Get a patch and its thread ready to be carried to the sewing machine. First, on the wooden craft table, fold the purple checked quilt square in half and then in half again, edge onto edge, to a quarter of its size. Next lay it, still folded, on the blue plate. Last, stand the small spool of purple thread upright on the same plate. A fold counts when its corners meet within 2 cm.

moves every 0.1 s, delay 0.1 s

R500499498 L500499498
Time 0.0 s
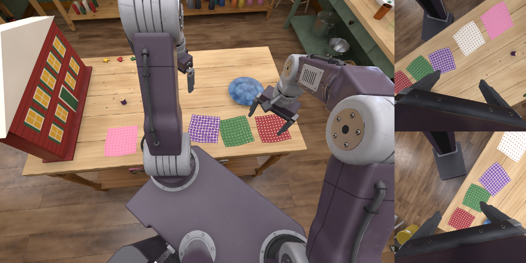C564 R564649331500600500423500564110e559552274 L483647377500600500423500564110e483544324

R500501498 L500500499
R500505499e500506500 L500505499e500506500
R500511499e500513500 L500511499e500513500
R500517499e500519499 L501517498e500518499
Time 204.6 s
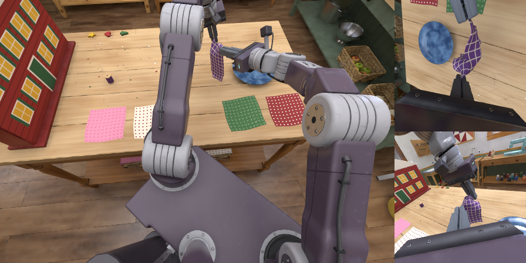C564 R526620393443540572579500562002e560566286 L519632425523594525406528481002e493564344

R512504513502503502500 L488490510503479500500
R512505513 L489490508502480500500
R512505513502502501500 L490491506502481500500
R511504512502503501500 L491492504503482499500
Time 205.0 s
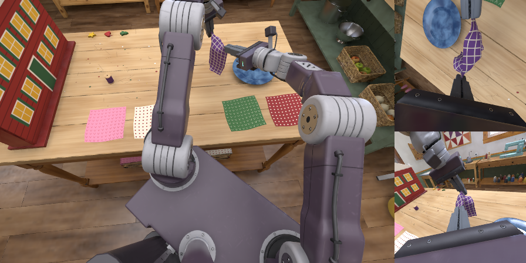C564 R530622399445538574580500560002e562571289 L514629429515593533414529458002e493563343

R510504511502503501500 L492492501503483499500
R510503510 L493494499503484499500
R510503510501502501500 L495497499502486499500
R509503509501502501500 L497501499502488499500
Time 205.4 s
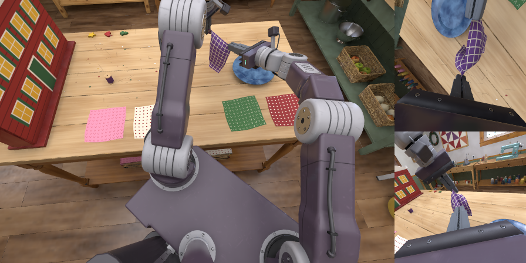C564 R535624405446535577582500557002e564580292 L511627430507591540429533437002e494559340

R507503507501502501500 L498502498502490499500
R504501503 L499500498501494499500
R502499500501501500500
L500499498500499500500
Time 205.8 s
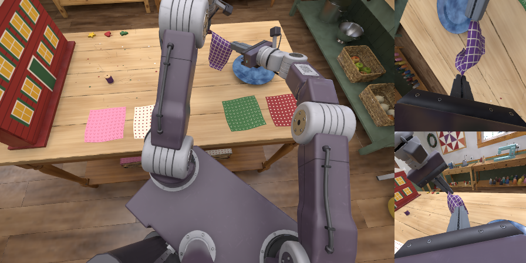C564 R537626407447534578583500556002e564583293 L510628430504591542436535432002e494558339

hold
hold
hold
hold
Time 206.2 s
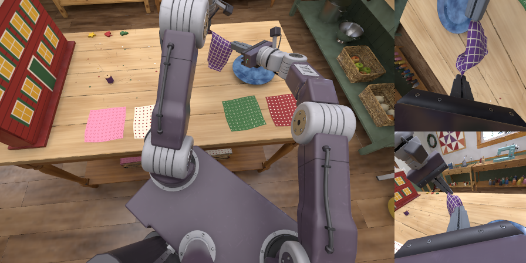C564 R537626407448534578583500556002e564583293 L510628430504591542436535431002e495558339

hold
hold
hold
hold
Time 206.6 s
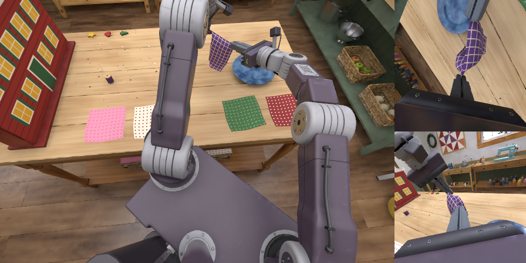C564 R537626407448534578583500556002e564583293 L510628430504591542436535431002e495558339

hold
hold
hold
hold
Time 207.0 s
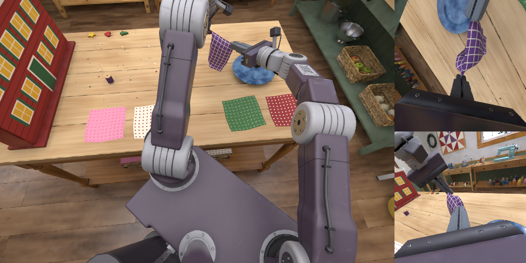C564 R537626407448534578583500556002e564583293 L510628430504591542436535431002e495558339

hold
hold
hold
hold
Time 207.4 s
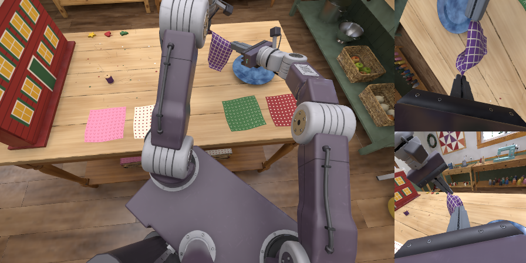C564 R537626407448534578583500556002e564583293 L510628430504591542436535431002e495558339

hold
hold
hold
hold
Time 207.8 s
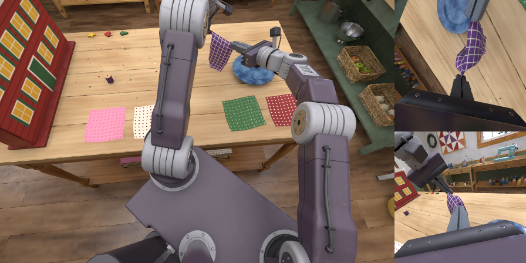C564 R537626407448534578583500556002e564583293 L510628430504591542436535431002e495558339

R499499498502501502500 L498500498503496503500
R499499498505502503500 L498501498506492507500
R500498498506502504500 L499500498508492509500
R501498498506502504500 L499500499509494509500
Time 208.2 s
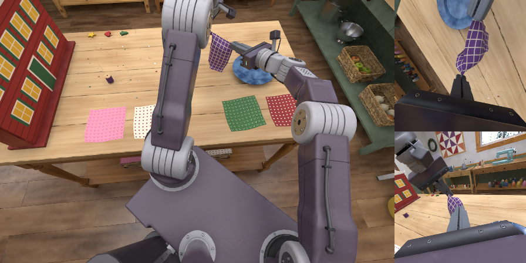C564 R537626407448529580584500554002e564583293 L510628430495588547439534429002e496556337

R501499498506502504500 L499500499508495509500
R500499499507503504500 L499500499508495509500
R500499499507503504500 L499500498508495510500
R500499499506503503500 L500500498508496509500
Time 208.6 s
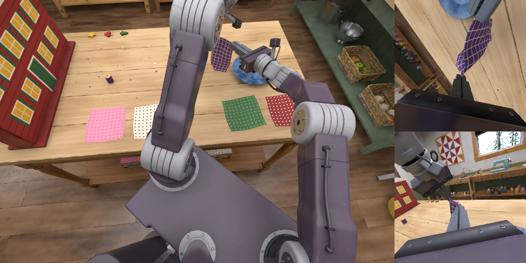C564 R537626407450517585586500551002e564583293 L509629430478579557440535428002e502555334

L500499498505497506500
L500499499502499502500
R500499498
hold
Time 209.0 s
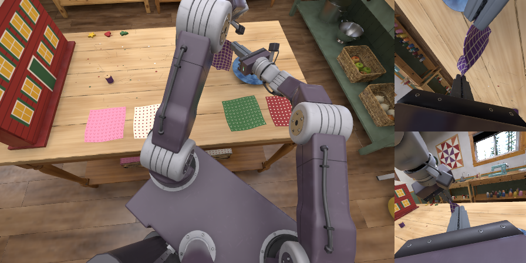C564 R537626407451514586587500550002e563584294 L509629430473575560439535429002e504555334

hold
hold
hold
R499509497500497496500 L498509497499500500500
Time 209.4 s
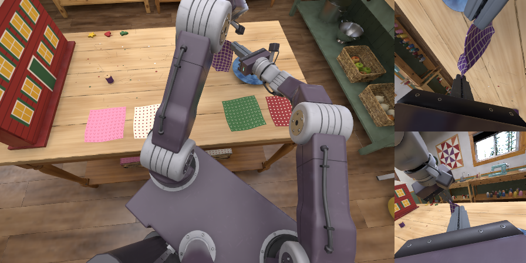C564 R537626407451514586587500550002e563584294 L509629430473575560439535429002e504555334

R497519494499495491500 L496520495497500500500
R493523490500494488500 L492523491496501501500
R489522485500493487500 L489521486496501501500
R484522479501492486500 L485520480497500500500
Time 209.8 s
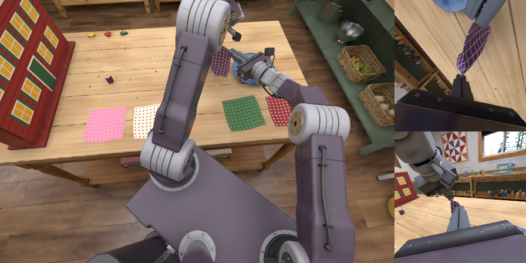C564 R534635404447523581581487557002e563586294 L506639427473578556438531428002e503556335

R482523476502492485500 L482522476497500500500
R480527474502491485500 L480526474496501500500
R479530474502490485500 L479530474496500500500
R478532473502490485500 L478532473496500501500
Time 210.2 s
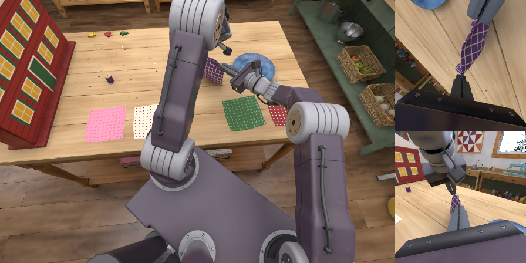C564 R526646394443533575568468566002e561583294 L498650417474581553438528427002e500554334

R478532473503490485500 L478531472496500501500
R479529473504489484500 L479528472496500500500
R480527474504488484500 L480526474496500500500
R482523476504488485500 L483522477496500500500
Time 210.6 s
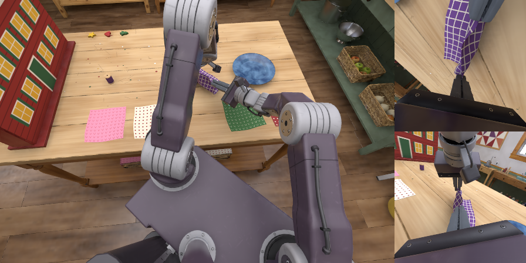C564 R518658385441541569551453572002e558583294 L490661407473583549437524426002e498555335

R485519480504488485500 L485518480496500501500
R488512484504487485500 L488512484496500501500
R492507488504488486500 L491507488497500501500
R496503493503492491500 L495502492498500500500
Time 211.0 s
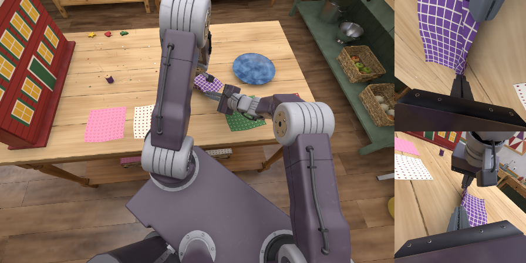C564 R512666377439552560522438575002e554582294 L484669400473585544437519425002e495556337

hold
hold
hold
R496500495 L496501495
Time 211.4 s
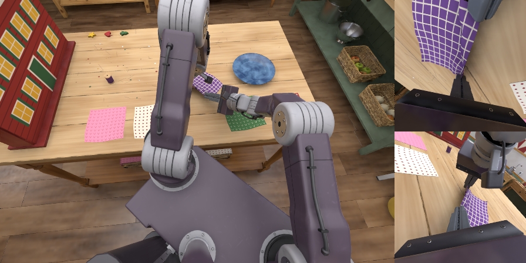C564 R511666376439553559518437575002e554582294 L483669399473586544437518425002e495556337

R493501490500500500514 L493502491500500500516
R493500491 L494500491
R497497494500500500516 L496498493500500500524
R502493491 L494496494
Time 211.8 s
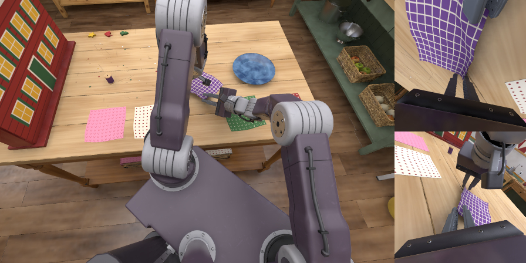C564 R509667374439553559518437576018e553581293 L481669397473586544437518425026e494555337

R507488485500500500512 L490492493500500500504
R515478480 L489482492
R522471479499501501516 L490475492499501501513
R526477486494504505500 L500477495495509503500
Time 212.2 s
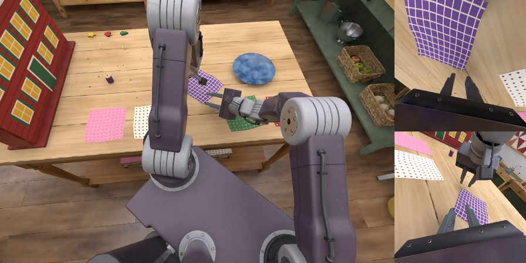C564 R513660367439553559519437575043e554574290 L477664394473586544436518425042e491552333

R528489495489508510516 L511485498490517505514
R529495501486510513500 L517490501488520506500
R529495502486511513516 L518490502487522505513
R529495500486511513500 L518490500487523504500
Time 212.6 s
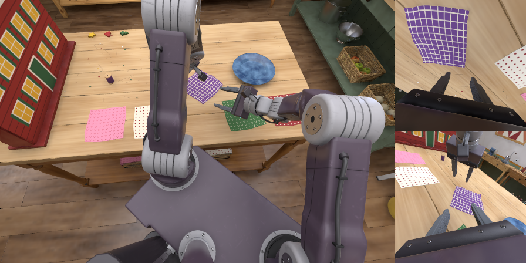C564 R525655366439553558537454581075e561568287 L481658394477590537420504441069e490548329

R528494499486511513516 L517490498488523503514
R529495500486511513500 L517491498489523503500
R529495501486511513516 L518493500489523502513
R529495501486511513500 L518494500489523502500
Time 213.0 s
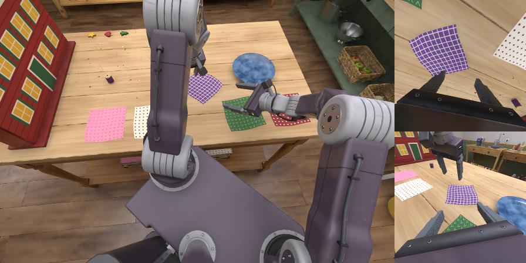C564 R539653366438553557559484579110e571569286 L490654395484595527404491475097e492547329

R527495500487510512500 L518494500490524501513
R517496499492506507500 L517495499490524501500
L517496499491524500500
L516497500491524499500
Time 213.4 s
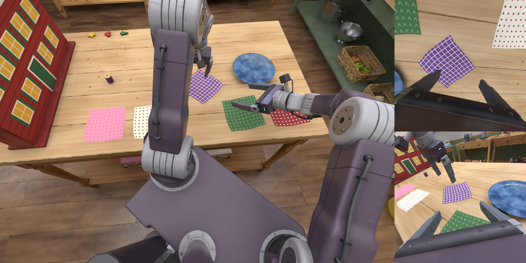C564 R546652366437553556567500574110e575570285 L497652395490598517401488512110e493550331

L516498500491524499500
L517499500492524499500
L518499500493524498500
L518499499493524497500
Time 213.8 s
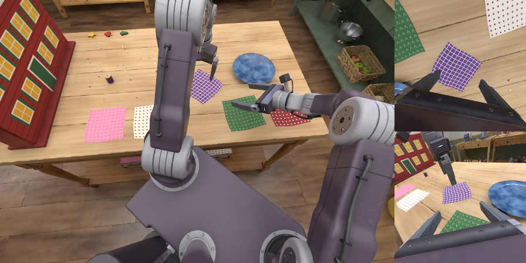C564 R546652366437553557567500574110e575570285 L504652395496600507412493547110e495554335

R500499499 L516499499493522497500
L509499499496514498500
L503499499
hold
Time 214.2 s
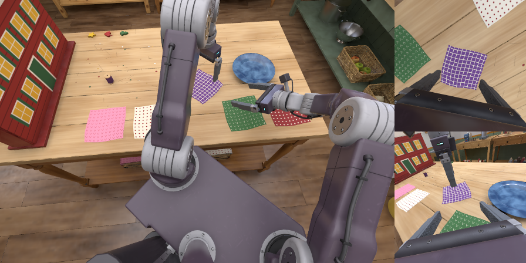C564 R546652366437553557567500574110e575570285 L509652395500600501424499565110e496557338

hold
hold
L494517498500503500460
L490535498500505500460
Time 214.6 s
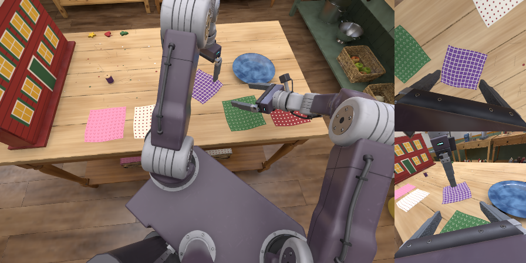C564 R546652367437553557567500574110e575570285 L509652395500600501424499565110e496557338

L492541498500503500460
L497536499500501500464
L500526498
L501517499501500500500
